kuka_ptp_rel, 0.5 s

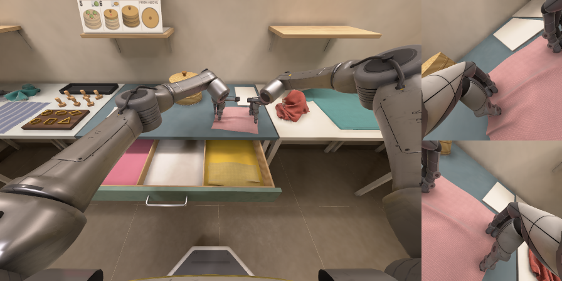R joints 94 47 -117 61 -86 29 -138, 819 -246 816, 4 0 -100, 100 -2 4, 55, tips 9 -10 133, 24 61 135, 7 61 135, -11 62 131. L joints 85 15 -72 41 -123 58 -130, 819 -55 818, 3 0 -100, -100 2 -3, 29, tips 13 -16 136, 25 -61 135, 6 -61 135, -11 -62 131. Torso joints 604. Base. Head 0 46. Camera 135 -1 1304, 69 0 -72, 0 -100 0

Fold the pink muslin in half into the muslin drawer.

R: PTP_REL {A1 0.04, A2 0.03, A3 -0.03, A4 0.07, A5 -0.05, A6 -0.01, A7 0.07}
R: GRIP(50.1)
L: PTP_REL {A1 0.01, A2 0.04, A3 -0.03, A4 0.10, A5 -0.01, A6 0.03, A7 0.07}
L: GRIP(37.3)
L: SET_thumb({thumb_x -1.9, thumb_y 10.7, thumb_z -2.8})
